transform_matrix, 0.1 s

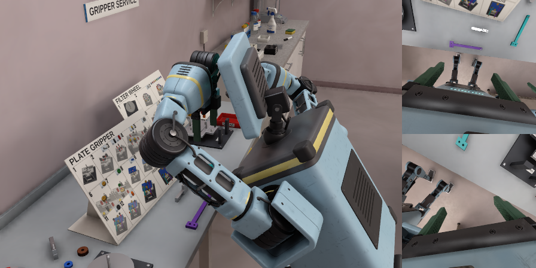R 338 -324 173, 0 -1 -100, 72 -69 0, 110. L 364 32 301, 0 0 -100, 0 -100 0, 110. Base. Camera -98 1032 828, 39 -81 -44, -91 -43 -1
right matrix: 0.694 0.720 -0.001 0.338 0.720 -0.694 -0.006 -0.324 -0.005 0.003 -1.000 0.173; gripper: 0.110
left matrix: 1.000 0.000 0.000 0.364 0.000 -1.000 -0.001 0.032 0.000 0.001 -1.000 0.301; gripper: 0.110
base: 0.000 0.000 0.000

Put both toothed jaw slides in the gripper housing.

right matrix: 0.694 0.720 -0.001 0.337 0.720 -0.694 -0.006 -0.324 -0.005 0.003 -1.000 0.173
left matrix: 1.000 0.001 0.001 0.364 0.001 -1.000 -0.001 0.032 0.001 0.001 -1.000 0.300
base: 0.003 0.031 0.019
